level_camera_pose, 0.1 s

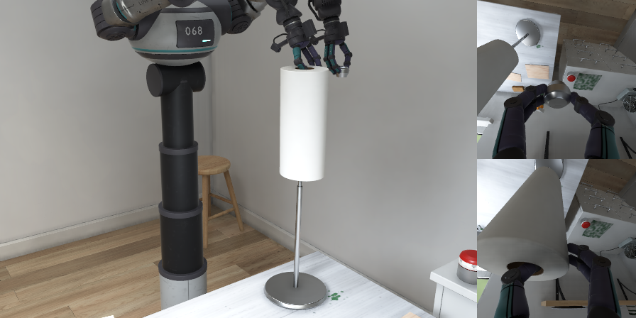R 150 162 1059, 36 88 -30, 59 3 81, 21, tips 0 -16 95, 8 16 96, -8 16 96. L 237 172 1193, 21 94 -27, 78 0 62, 24, tips 0 19 95, 8 -16 97, -8 -16 97. Camera 1422, 0 31 95, 100 0 0
R538540515536588470559503581021t500500500i500500500m500500500 L559543548521594473578500562024t500500500i500500500m500500500

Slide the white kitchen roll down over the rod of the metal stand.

R537542515536588470559503581006t500516493i500489497m500491498 L559545548521594473578500562009t500483493i500515495m500514495
